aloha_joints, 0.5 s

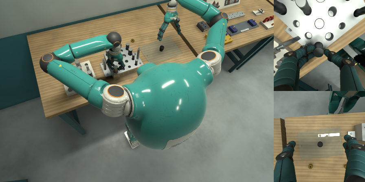R joints 74 68 -48 102 110 -115 -34, 372 -273 1046, -35 1 -94, 2 100 0, 126, tips 0 -75 146, 12 74 147, -12 74 147. L joints 82 56 -66 129 -90 92 -46, 321 121 964, 0 0 -100, -72 -70 0, 23, tips 0 20 145, 12 -20 146, -12 -19 147. Torso joints 486. Base. Camera -211 302 1771, 37 -26 -89, -43 -90 8
[1.423, 0.975, -1.147, 2.257, -1.570, 1.601, -0.796, 0.18, 0.000, 0.020, 0.145, 0.012, -0.020, 0.146, -0.012, -0.019, 0.147, 1.295, 1.189, -0.839, 1.779, 1.913, -2.012, -0.586, 1.00, 0.000, -0.075, 0.146, 0.012, 0.074, 0.147, -0.012, 0.074, 0.147, 0.486, 0.000, 0.000, 0.000]

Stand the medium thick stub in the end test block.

[1.518, 1.067, -1.027, 2.201, -1.382, 1.689, -0.892, 0.25, 0.000, 0.024, 0.145, 0.012, -0.024, 0.146, -0.012, -0.025, 0.147, 1.297, 1.188, -0.839, 1.780, 1.913, -2.013, -0.584, 1.00, 0.000, -0.075, 0.146, 0.012, 0.074, 0.147, -0.012, 0.074, 0.147, 0.486, 0.000, 0.000, 0.000]
